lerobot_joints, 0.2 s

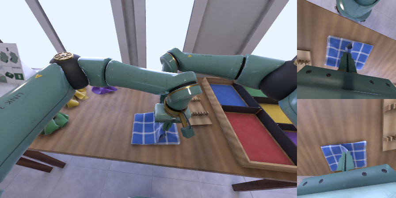R joints 108 15 -99 80 -108 95 29, 550 -32 123, -3 8 -100, 11 -99 -8, 2. L joints 107 2 -95 101 -122 109 69, 403 -44 123, 2 9 -100, -11 99 9, 3. Torso joints 238. Base. Head 5 45. Camera 191 7 494, 70 6 -71, 9 -100 0
{"right_j1.pos": 108.2, "right_j2.pos": 15.0, "right_j3.pos": -99.5, "right_j4.pos": 80.1, "right_j5.pos": -108.2, "right_j6.pos": 95.4, "right_j7.pos": 28.6, "right_grip.pos": 2, "left_j1.pos": 106.7, "left_j2.pos": 2.4, "left_j3.pos": -95.0, "left_j4.pos": 100.6, "left_j5.pos": -122.1, "left_j6.pos": 109.0, "left_j7.pos": 68.9, "left_grip.pos": 2, "t1.pos": 237.6, "forward.pos": 0.0, "left.pos": 0.0, "turn_left.pos": 0.0, "pan.pos": 4.9, "tilt.pos": 45.1}

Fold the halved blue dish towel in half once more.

{"right_j1.pos": 108.1, "right_j2.pos": 14.6, "right_j3.pos": -99.4, "right_j4.pos": 79.7, "right_j5.pos": -108.2, "right_j6.pos": 95.4, "right_j7.pos": 28.6, "right_grip.pos": 0, "left_j1.pos": 106.8, "left_j2.pos": 2.8, "left_j3.pos": -95.0, "left_j4.pos": 101.0, "left_j5.pos": -122.0, "left_j6.pos": 109.0, "left_j7.pos": 68.9, "left_grip.pos": 4, "t1.pos": 237.7, "forward.pos": 0.0, "left.pos": -2.2, "turn_left.pos": 0.0, "pan.pos": 5.0, "tilt.pos": 45.2}
